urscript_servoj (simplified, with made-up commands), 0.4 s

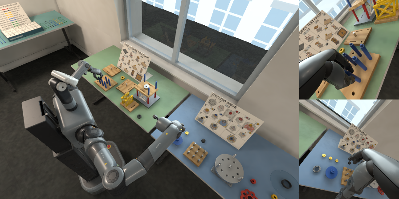R joints 69 108 -66 106 -83 54 -162, 539 -360 305, 0 0 -100, 100 0 0, 96, tips 17 -13 122, 29 106 123, 6 107 125, -18 107 121. L joints -26 39 44 110 72 -80 -37, 336 587 91, 0 0 -100, -97 25 0, 7, tips 17 -34 124, 24 -58 124, 6 -58 125, -13 -41 59. Torso joints 591. Base. Camera 140 -670 1207, 35 52 -78, 85 -52 3
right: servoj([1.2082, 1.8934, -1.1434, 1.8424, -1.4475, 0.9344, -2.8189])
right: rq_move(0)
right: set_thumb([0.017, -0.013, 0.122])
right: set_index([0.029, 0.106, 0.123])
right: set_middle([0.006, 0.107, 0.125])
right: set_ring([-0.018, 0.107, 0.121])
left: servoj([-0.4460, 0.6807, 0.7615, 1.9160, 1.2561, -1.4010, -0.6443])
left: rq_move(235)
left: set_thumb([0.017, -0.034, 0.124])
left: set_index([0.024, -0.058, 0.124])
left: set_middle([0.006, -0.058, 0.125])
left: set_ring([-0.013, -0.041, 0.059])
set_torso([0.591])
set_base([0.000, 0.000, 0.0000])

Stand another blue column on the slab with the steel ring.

left: servoj([-0.4392, 0.7483, 0.8422, 1.9799, 1.3171, -1.4945, -0.5532])
left: rq_move(255)
left: set_thumb([0.017, -0.047, 0.120])
left: set_index([0.024, -0.054, 0.123])
left: set_middle([0.006, -0.050, 0.122])
left: set_ring([-0.013, -0.042, 0.057])
set_base([0.000, 0.000, 0.0003])
